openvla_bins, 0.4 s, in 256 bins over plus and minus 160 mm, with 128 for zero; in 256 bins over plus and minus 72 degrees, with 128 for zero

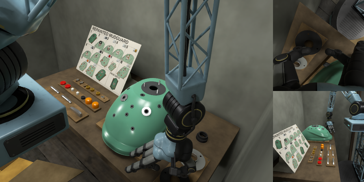R 98 269 635, -7 82 57, -98 -17 12, 42, tips 0 -35 158, 30 121 160, 0 30 159, -30 121 160. Base. Camera 626, 7 -82 -57

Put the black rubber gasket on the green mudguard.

127 148 139 128 127 127 73 128 128 128 128 128 128 128 128 128 128 128 128 128 128 128
